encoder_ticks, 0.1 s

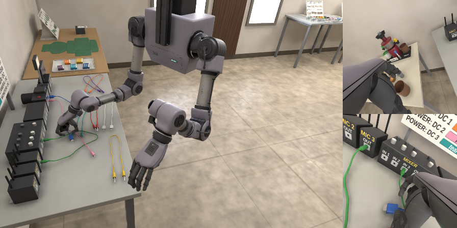R joints 2 2 94 -11 -66 36, 486 -315 35, -1 13 -99, 85 -53 -8, 18, tips 16 23 108, 23 70 110, 5 44 74, -11 40 66, -27 38 59. L joints 19 13 118 13 -99 6, 522 321 262, 0 0 -100, -100 0 0, 96, tips 15 12 123, 26 -106 124, 5 -106 125, -16 -106 122, -40 -102 103. Torso joints 587. Base. Camera 902 721 897, -64 -51 -57, -66 75 6
2073,2075,3118,1923,1295,2461,18,16,23,108,23,70,110,5,44,74,-11,40,66,-27,38,59,2263,2197,3389,2191,921,2118,96,15,12,123,26,-106,124,5,-106,125,-16,-106,122,-40,-102,103,587,0,0,2048

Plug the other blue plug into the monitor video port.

2072,2072,3110,1919,1304,2463,18,16,23,108,23,69,110,5,44,74,-11,40,66,-27,38,59,2263,2197,3389,2191,921,2118,96,15,12,123,26,-105,124,5,-106,125,-16,-106,122,-40,-102,103,587,0,0,2048
